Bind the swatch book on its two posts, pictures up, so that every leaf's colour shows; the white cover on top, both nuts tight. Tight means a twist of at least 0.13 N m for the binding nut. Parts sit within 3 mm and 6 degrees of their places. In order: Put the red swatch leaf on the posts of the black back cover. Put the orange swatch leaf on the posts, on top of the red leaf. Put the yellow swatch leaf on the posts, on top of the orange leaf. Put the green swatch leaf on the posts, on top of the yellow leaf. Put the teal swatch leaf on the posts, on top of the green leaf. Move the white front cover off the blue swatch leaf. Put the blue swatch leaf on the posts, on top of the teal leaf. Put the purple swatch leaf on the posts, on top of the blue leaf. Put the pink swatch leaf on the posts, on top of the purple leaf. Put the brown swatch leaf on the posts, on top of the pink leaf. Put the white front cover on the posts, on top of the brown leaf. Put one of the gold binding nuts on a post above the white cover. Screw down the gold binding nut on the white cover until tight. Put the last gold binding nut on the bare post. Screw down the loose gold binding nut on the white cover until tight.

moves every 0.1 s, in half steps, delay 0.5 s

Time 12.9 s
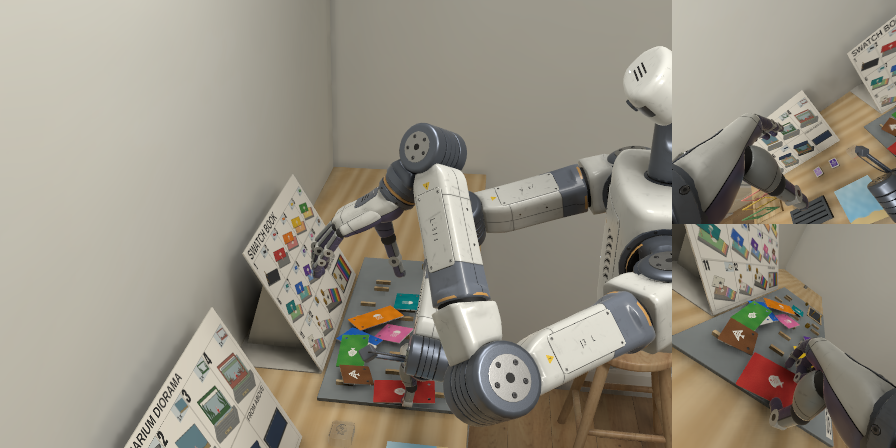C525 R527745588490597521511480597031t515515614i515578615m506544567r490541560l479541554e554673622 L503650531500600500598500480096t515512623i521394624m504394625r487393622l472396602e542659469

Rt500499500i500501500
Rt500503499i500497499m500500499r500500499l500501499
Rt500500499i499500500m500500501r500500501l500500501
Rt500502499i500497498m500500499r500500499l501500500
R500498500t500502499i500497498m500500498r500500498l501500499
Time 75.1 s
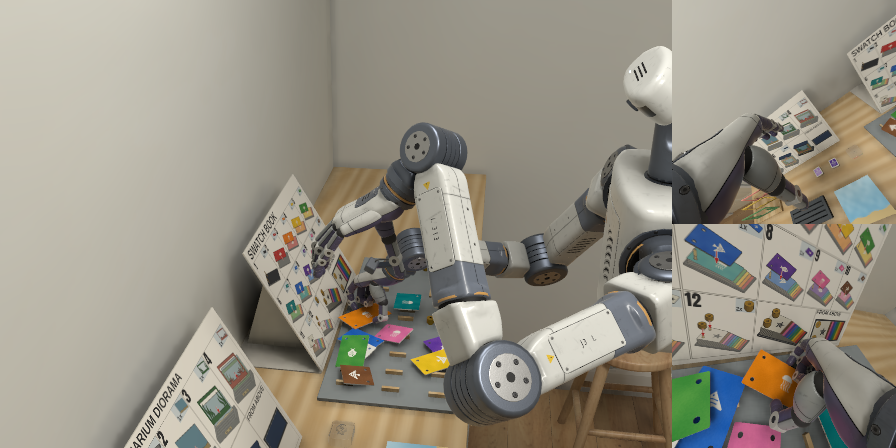C525 R510748657488599489437501578034t516513610i516580610m507544575r490540566l479539560e610721668 L503650531500600500598500480096t515512623i521394624m504394625r487393622l472396602e542659469

Rm500500497r500500497
Rm500500497l500500498
Rm500500497r500500497l500500498
hold
Rt500508499m500500497r500501497l500501498
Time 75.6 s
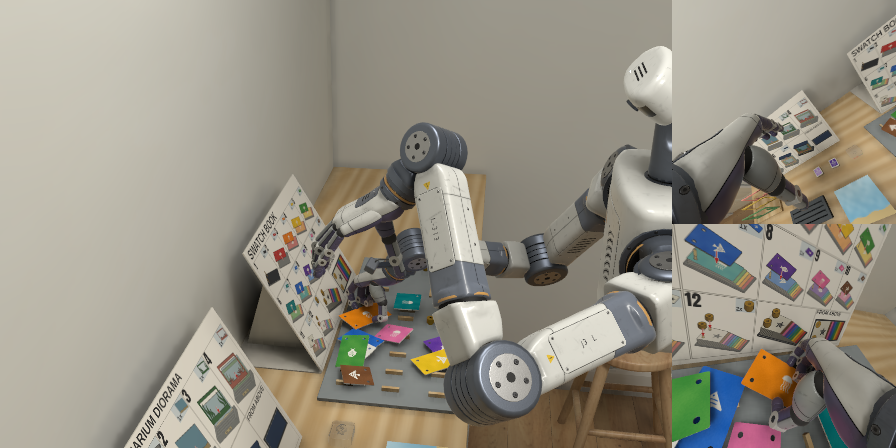C525 R510748657488599489437501578033t515513611i516578610m507544571r490540562l479540556e610721668 L503650531500600500598500480096t515512623i521394624m504394625r487393622l472396602e542659469

hold
R500496500m500500497r500501498l500501498
R500490502
R500480502
R500470500m500501498r499501499l500501499e489490509
R500466498
R498470498
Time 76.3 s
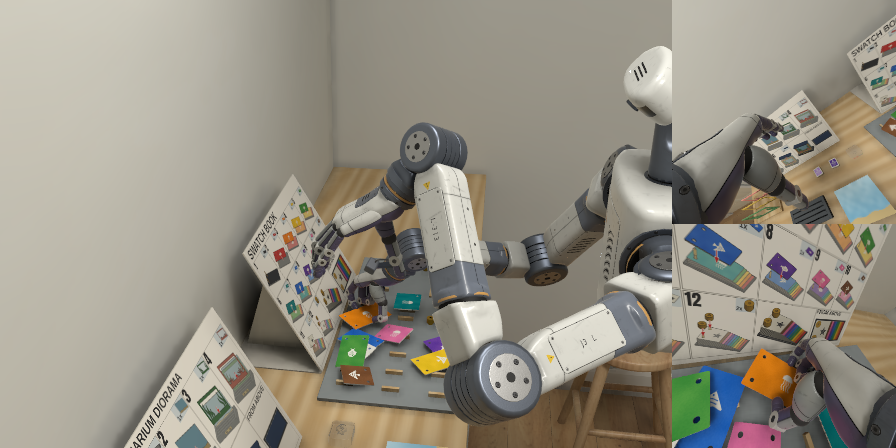C525 R510748657488599489437501578033t515513611i516578610m507544565r490541558l479541552e610721668 L503650531500600500598500480096t515512623i521394624m504394625r487393622l472396602e542659469

R498476500
R500484500
R500490500
hold
hold
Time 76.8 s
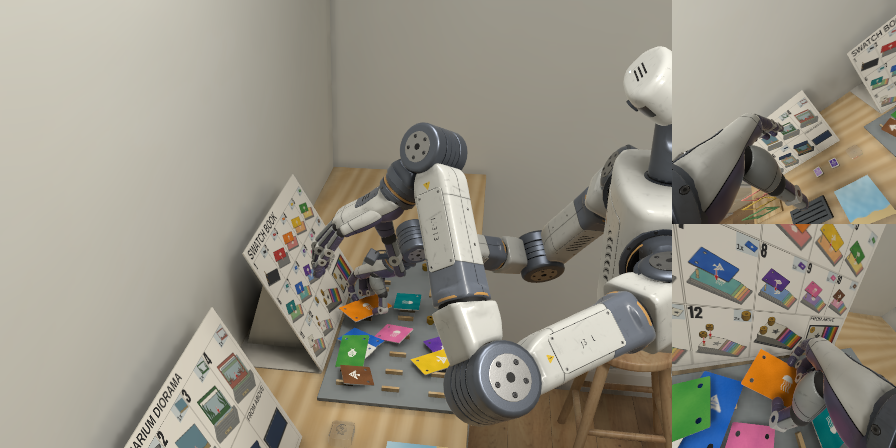C525 R510742657487599489437501578033t515513611i516578610m507545562r490542556l478542551e608719670 L503650531500600500598500480096t515512623i521394624m504394625r487393622l472396602e542659469

hold
R504488502
R509478507500496498500
R530474523502488496500
R553480539503480494500
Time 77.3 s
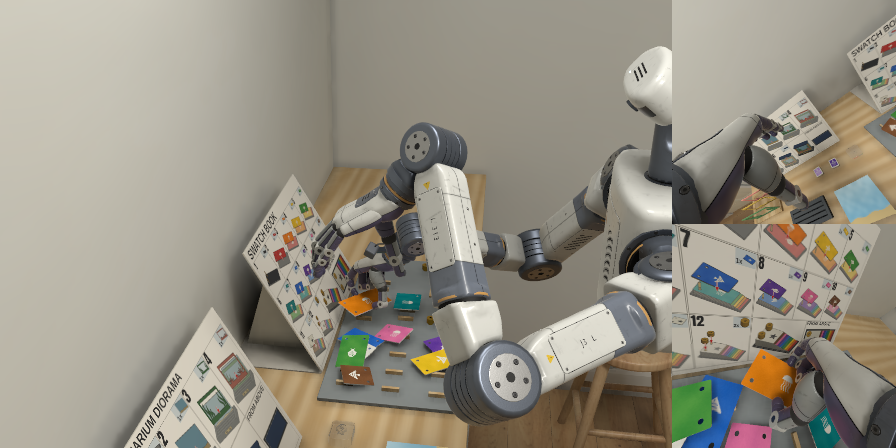C525 R510740657488599489437501578033t515513611i516578610m507545562r490542556l478542551e607719670 L503650531500600500598500480096t515512623i521394624m504394625r487393622l472396602e542659469

R575490557503472492500
R592496571501464488500
R605500578501462488500e621440586
R611500579501460488500
R607502576499460488500
R603502576499460488500
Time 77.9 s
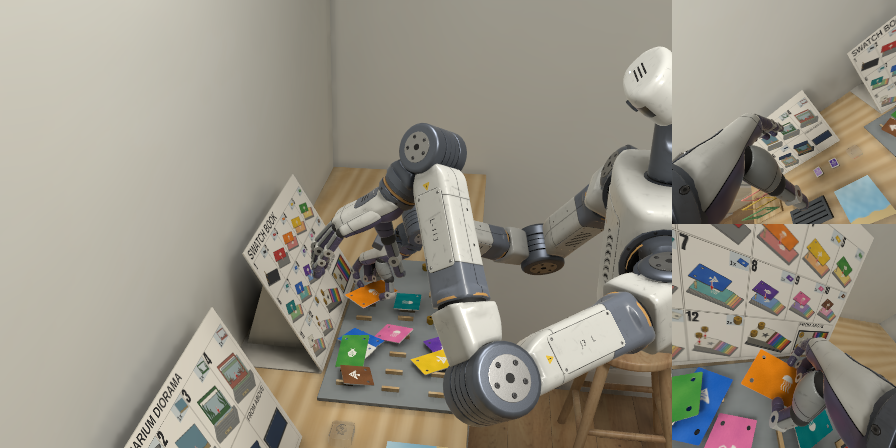C525 R517735663491599489430501571033t515513611i516578610m507545562r490542556l478542551e616715678 L503650531500600500598500480096t515512623i521394624m504394625r487393622l472396602e542659469

R592502569497464490500
R579502562497470490500e582416526
R562506548497476492500
R547510537499482494500
R532516525498488496500
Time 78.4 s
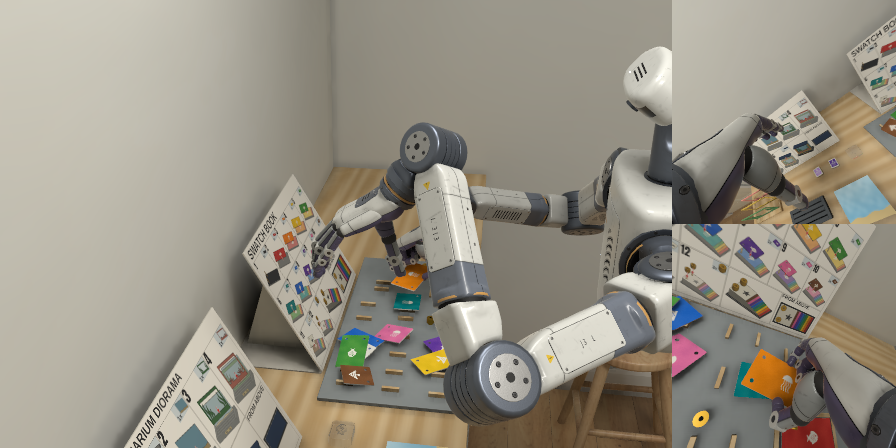C525 R543735682505599490411509545033t515513611i516578610m507545562r490542556l478542551e646696697 L503650531500600500598500480096t515512623i521394624m504394625r487393622l472396602e542660469

R521520516498494498500
R511518507500496498500
R504512500
R500506500
Rt502508498r500501499
